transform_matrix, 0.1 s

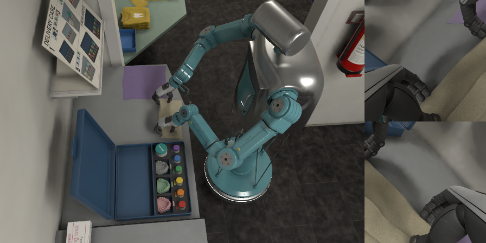R 510 -100 23, 0 0 -100, 99 10 0, 36, tips 15 21 125, 21 72 126, 4 73 125. L 503 82 25, 0 0 -100, -100 6 0, 36, tips 15 -21 125, 21 -72 126, 4 -72 125. Base. Camera 523 939 1454, -6 -54 -84, -100 6 4
right matrix: -0.104 0.995 0.001 0.510 0.995 0.104 -0.004 -0.100 -0.004 0.000 -1.000 0.023; gripper: 0.036; thumb: 0.015 0.021 0.125; index: 0.021 0.072 0.126; middle: 0.004 0.073 0.125
left matrix: -0.063 -0.998 0.000 0.503 -0.998 0.063 -0.001 0.082 0.001 0.000 -1.000 0.025; gripper: 0.036; thumb: 0.015 -0.021 0.125; index: 0.021 -0.072 0.126; middle: 0.004 -0.072 0.125
base: 0.000 0.000 0.000

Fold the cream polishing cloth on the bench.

right matrix: -0.104 0.995 0.000 0.510 0.995 0.104 -0.004 -0.100 -0.004 0.000 -1.000 0.017; gripper: 0.037; thumb: 0.015 0.021 0.124; index: 0.022 0.072 0.126
left matrix: -0.063 -0.998 -0.002 0.502 -0.998 0.063 0.000 0.083 0.000 0.002 -1.000 0.020; gripper: 0.035; index: 0.021 -0.072 0.125; middle: 0.004 -0.071 0.125
